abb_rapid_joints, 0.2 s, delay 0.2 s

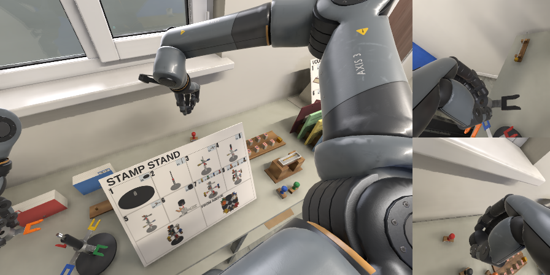R joints 110 66 -109 94 -102 77 -81, 605 -234 244, 0 0 -100, 66 -76 0, 21, tips 17 28 123, 25 67 124, 6 65 124, -14 43 57. L joints 111 72 -117 103 -68 107 -1, 415 267 242, -4 3 -100, 75 -66 -5, 17, tips 17 -29 123, 25 -63 124, 6 -62 124, -14 -43 56. Torso joints 616. Base. Camera 120 -40 622, 61 -35 -72, -49 -87 0
T_ROB_R: MoveAbsJ [110.3,66.3,-109.4,93.7,-102.0,76.6,-81.5], vmax, fine, tool0;
T_ROB_R: g_MoveTo 20.8;
T_ROB_R: Set_thumb [16.8,28.4,123.1];
T_ROB_R: Set_index [25.3,66.6,124.5];
T_ROB_R: Set_middle [5.6,64.8,123.9];
T_ROB_R: Set_ring [-13.6,43.0,56.6];
T_ROB_L: MoveAbsJ [111.1,72.2,-116.6,103.1,-67.8,107.0,-1.1], vmax, fine, tool0;
T_ROB_L: g_MoveTo 17.0;
T_ROB_L: Set_thumb [16.5,-29.1,123.2];
T_ROB_L: Set_index [25.0,-63.3,124.4];
T_ROB_L: Set_middle [5.6,-61.8,124.2];
T_ROB_L: Set_ring [-13.6,-43.1,56.3];
Set_torso [615.6];
Set_base [0.0,0.0,0.0];

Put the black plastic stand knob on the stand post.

T_ROB_R: MoveAbsJ [111.3,60.1,-106.7,92.2,-100.3,79.8,-79.0], vmax, fine, tool0;
T_ROB_R: g_MoveTo 6.4;
T_ROB_R: Set_thumb [18.5,42.3,119.2];
T_ROB_R: Set_index [24.3,58.6,122.5];
T_ROB_R: Set_middle [5.6,58.1,121.2];
T_ROB_R: Set_ring [-13.5,43.1,56.6];
T_ROB_L: MoveAbsJ [111.5,68.3,-113.8,107.8,-67.1,105.9,0.7], vmax, fine, tool0;
T_ROB_L: g_MoveTo 2.4;
T_ROB_L: Set_thumb [17.7,-42.6,119.4];
T_ROB_L: Set_index [24.0,-55.8,122.3];
T_ROB_L: Set_middle [5.6,-55.1,121.2];
T_ROB_L: Set_ring [-13.5,-43.2,56.4];
